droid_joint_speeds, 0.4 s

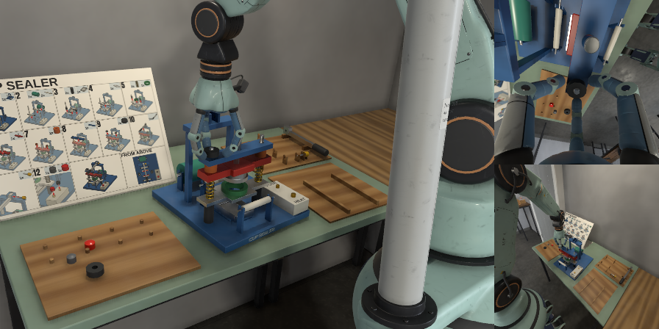R joints -23 17 113 -4 43 -142, 396 168 193, 0 0 -100, -98 22 0, 42, tips 0 -29 147, 25 15 146, -25 15 147. Torso joints 280. Base. Camera -325 650 571, 71 -57 -43, -60 -80 7

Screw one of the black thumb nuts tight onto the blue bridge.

[0.00, 0.00, 0.01, 0.00, -0.01, -0.76, 0.70, 0.000, 0.000, 0.000, 0.000, 0.000, 0.000, 0.000, 0.000, 0.000, 0.000, 0.000, 0.000, 0.000]
